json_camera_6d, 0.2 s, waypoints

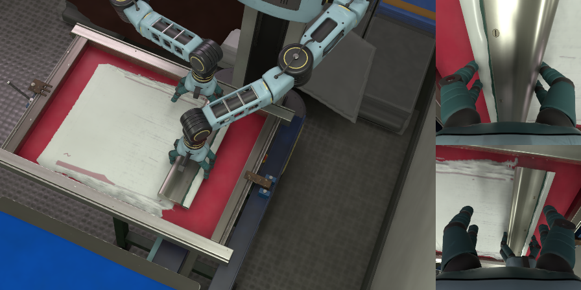R -56 -127 1930, -12 45 88, 95 30 -3, 112, tips 19 -64 131, 19 64 131, -19 64 131, -19 -64 131. L -75 51 1943, -9 46 88, -92 -38 11, 88, tips 19 50 132, 19 -54 131, -19 -54 131, -19 50 132. Camera 1778, 8 -47 -88
{"right": {"position": [-0.056, -0.127, 1.930], "rotation": [0.281, -0.839, 0.467, 0.953, 0.303, -0.029], "gripper": 0.112, "thumb": [0.019, -0.064, 0.131], "index": [0.019, 0.064, 0.131], "middle": [-0.019, 0.064, 0.131], "ring": [-0.019, -0.064, 0.131]}, "left": {"position": [-0.075, 0.051, 1.943], "rotation": [-0.391, 0.798, -0.459, -0.916, -0.385, 0.113], "gripper": 0.088, "thumb": [0.019, 0.050, 0.132], "index": [0.019, -0.054, 0.131], "middle": [-0.019, -0.054, 0.131], "ring": [-0.019, 0.050, 0.132]}}

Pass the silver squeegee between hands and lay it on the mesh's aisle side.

{"right": {"position": [-0.056, -0.128, 1.931], "rotation": [0.281, -0.838, 0.467, 0.953, 0.303, -0.029], "gripper": 0.112, "thumb": [0.019, -0.065, 0.131], "index": [0.019, 0.064, 0.131], "middle": [-0.019, 0.064, 0.131], "ring": [-0.019, -0.064, 0.131]}, "left": {"position": [-0.077, 0.020, 1.913], "rotation": [-0.360, 0.815, -0.455, -0.928, -0.361, 0.089], "gripper": 0.073, "thumb": [0.019, 0.018, 0.129], "index": [0.019, 0.002, 0.122], "middle": [-0.019, 0.002, 0.122], "ring": [-0.019, -0.002, 0.122]}}
